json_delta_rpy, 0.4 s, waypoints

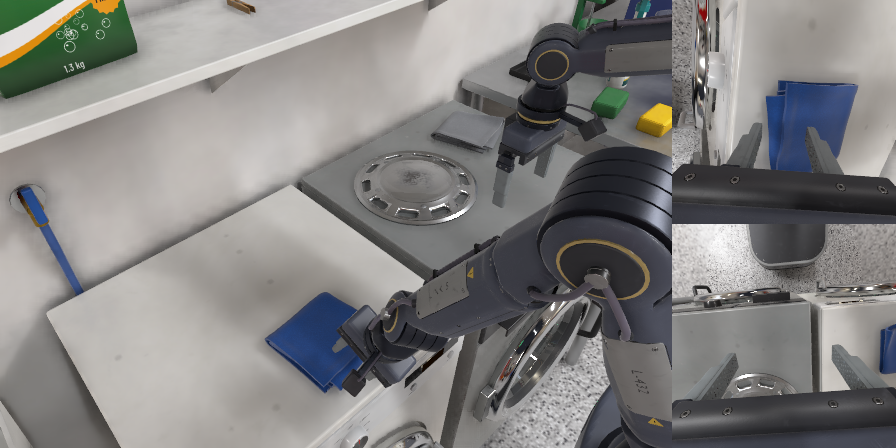R 442 -53 236, 0 0 -100, 0 100 0, 110. L 475 304 45, 49 6 -87, 86 10 50, 50. Camera 119 621 757, 58 -48 -66, -66 -75 -3

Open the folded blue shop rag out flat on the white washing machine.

{"right": {"position": {"x": 0.0, "y": -0.2, "z": 0.0}, "rotation": {"roll": 0.0, "pitch": -0.1, "yaw": 0.0}}, "left": {"position": {"x": 1.9, "y": -0.2, "z": -5.2}}}
